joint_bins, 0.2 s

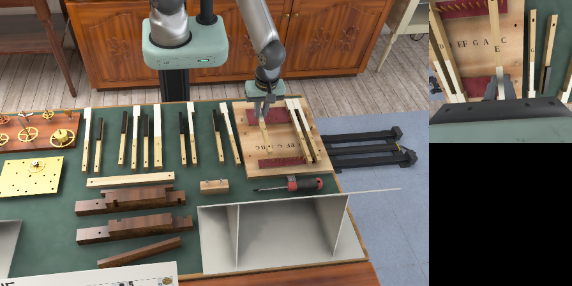R joints -31 33 1 105 -1 42 32, 471 264 93, -1 0 -100, 0 -100 0, 12. Torso joints 495. Base. Camera 1243 6 891, -64 9 -76, 12 99 2

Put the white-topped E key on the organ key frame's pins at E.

114 141 129 104 128 140 142 1 128 128 128 128
